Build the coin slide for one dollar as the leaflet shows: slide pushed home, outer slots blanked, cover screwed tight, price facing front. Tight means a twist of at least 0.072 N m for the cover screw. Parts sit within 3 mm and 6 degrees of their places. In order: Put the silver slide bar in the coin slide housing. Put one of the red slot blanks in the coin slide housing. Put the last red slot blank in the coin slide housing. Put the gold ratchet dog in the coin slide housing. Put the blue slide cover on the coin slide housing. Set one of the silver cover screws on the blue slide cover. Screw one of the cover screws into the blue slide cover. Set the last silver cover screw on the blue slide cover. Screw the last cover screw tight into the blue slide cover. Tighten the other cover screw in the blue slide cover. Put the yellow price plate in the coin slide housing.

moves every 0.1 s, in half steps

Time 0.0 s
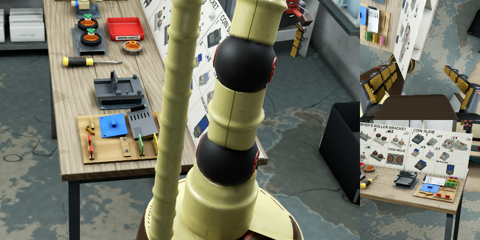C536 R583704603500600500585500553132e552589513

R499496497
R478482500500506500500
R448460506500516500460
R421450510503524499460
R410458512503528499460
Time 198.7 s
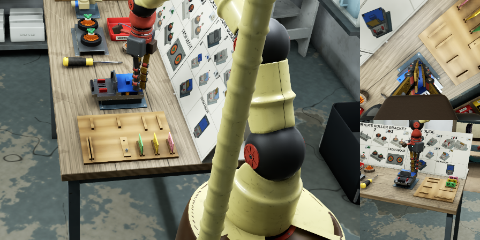C536 R491757641500600501457500410007e525627566

R498506503500538500500
R498506503499538497500
R498506503499538497500
R498506503500538500500
R498506503500536500500
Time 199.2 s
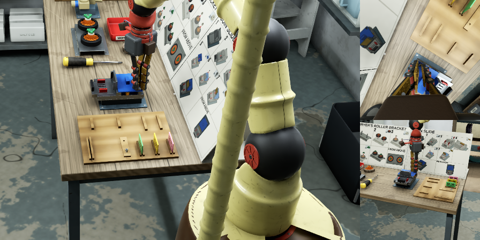C536 R492757642500600500429500430008e525627567

R496506502500522500500
R497506501500508500500
hold
hold
R497506501500500500504
R496504502500500500509
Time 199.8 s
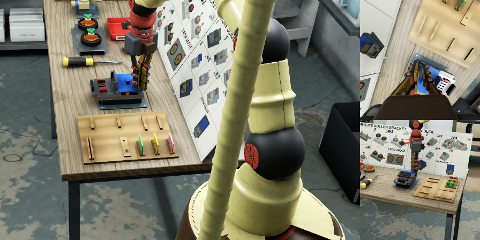C536 R492757642500600500424500435008e525627567

hold
hold
hold
hold
hold
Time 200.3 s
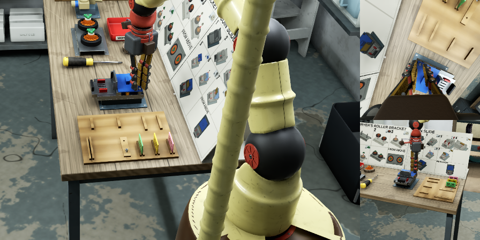C536 R492757642500600500424500435017e525627567

R496502499500484500500
R496498499500466500500
R496492499500458500500
R497490501500460500500
R496490502500460500500
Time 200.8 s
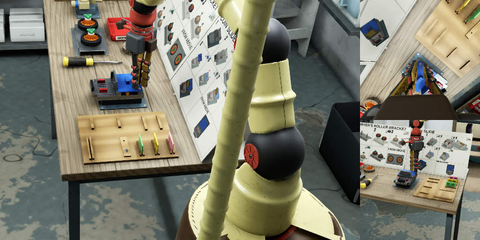C536 R492755642500600501446500416017e525626566

R496492502499460497500
R497490498499460497500
R497490493500460500500
R498490489500460500500
R497494486500460500500
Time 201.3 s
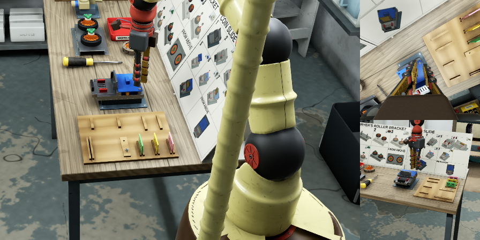C536 R492752640500600501480501402017e526624564

R496500485498460499500
R496504485500460500500
R495504482500460500500
R496504478500460500500
R495504475498460499500
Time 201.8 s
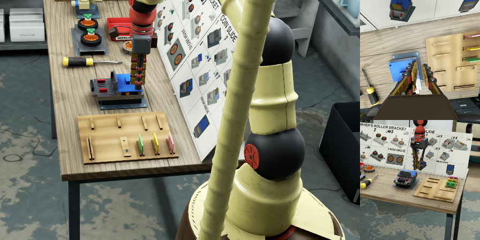C536 R492752635500600501516501401017e526621561

R495504475498460499500
R495504475498460499500
R494504472500460500500
R493502471500460500500
R492504468500460500500
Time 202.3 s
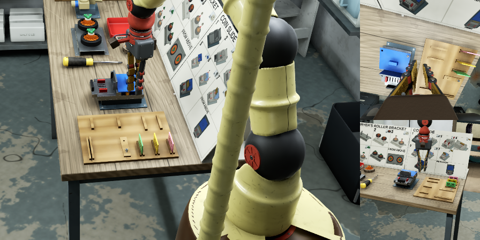C536 R491751628499600501550501413017e526619557

R492504468498460499500
R495506468498460499500
R493506467498460499500
R492506466500460500500
R490506465500460500500
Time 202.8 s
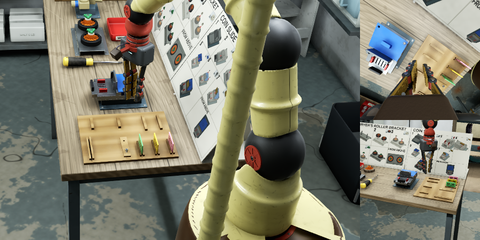C536 R490752619499600501578501437017e526616552

R493506464500460500500
R494506462498460499500
R494506462498460499500
R493506464498460499500
R492504466500460500500
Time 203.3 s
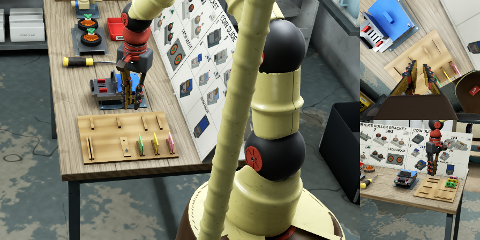C536 R489753609500600500595500469017e526613547

R490506465500460500500
R490506465500460500500
R492508461498460499500
R493504464498462499500
R493506464498462499500
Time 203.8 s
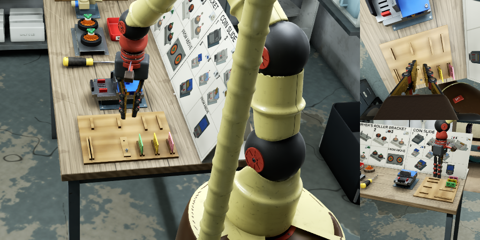C536 R487753600500600500600500504017e526611542

R493508467498460499500
R495508468498460499500
R494506469500460500500
R496506471500460500500
R498508470498460499500
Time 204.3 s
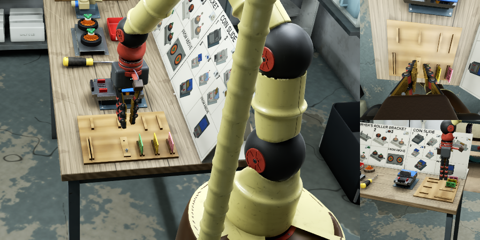C536 R487754591500600500592500539017e526609538

R494506472498460499500
R494508472498460499500
R492508476500460500500
R496508478500460500500
R496508481500460500500
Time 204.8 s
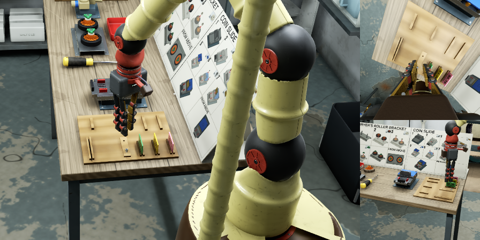C536 R486755585500600500572500569017e526608534

R496510481498460499500
R495510482498460499500
R496508488498462499500
R497506493499476502500
hold
